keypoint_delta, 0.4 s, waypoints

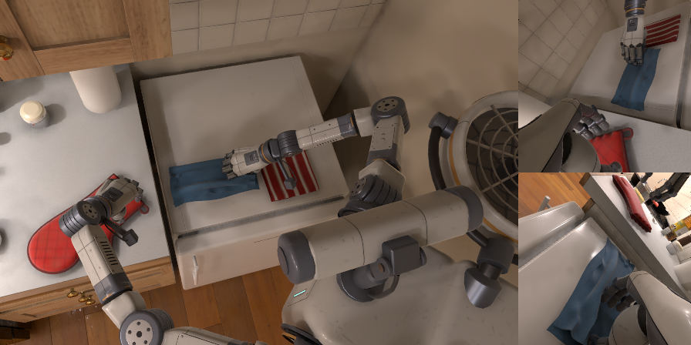R 113 1232 487, -8 98 15, -96 -3 -28, 48, tips 15 15 124, 21 78 125, 4 79 126, -13 79 121, -27 81 109. L -177 1097 324, 0 100 -1, -44 -1 -90, 48, tips 15 -16 124, 21 -78 125, 4 -79 126, -13 -79 121, -28 -81 109. Camera 1252, 13 92 37, 99 -14 0

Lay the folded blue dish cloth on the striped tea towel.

R498482501488499496513500503t501512499i500494500m500496499r500494500l500494500 L500500500t501500500l500500500
